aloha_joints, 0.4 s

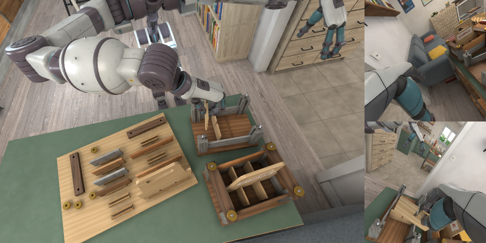R joints 139 36 -90 92 112 -60 -16, 789 1 1019, 0 3 -100, 33 94 3, 0, tips 21 49 153, 33 70 154, 8 69 154. L joints 84 71 -13 110 72 -94 24, 679 498 1046, 0 1 -100, -100 -1 0, 119, tips 21 14 152, 30 -130 154, 6 -130 154. Torso joints 275. Camera 1088 -155 1523, -49 11 -86, 34 94 -7
[1.463, 1.247, -0.234, 1.926, 1.249, -1.644, 0.411, 1.00, 0.021, 0.014, 0.152, 0.030, -0.130, 0.154, 0.006, -0.130, 0.154, 2.431, 0.631, -1.569, 1.597, 1.946, -1.050, -0.286, 0.00, 0.021, 0.049, 0.153, 0.033, 0.070, 0.154, 0.008, 0.069, 0.154, 0.275]

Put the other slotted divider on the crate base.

[1.456, 1.250, -0.232, 1.928, 1.250, -1.639, 0.412, 1.00, 0.021, 0.014, 0.152, 0.030, -0.130, 0.154, 0.006, -0.130, 0.154, 2.378, 0.504, -1.551, 1.524, 1.957, -1.034, -0.366, 0.00, 0.024, 0.081, 0.139, 0.030, 0.054, 0.148, 0.007, 0.052, 0.145, 0.277]
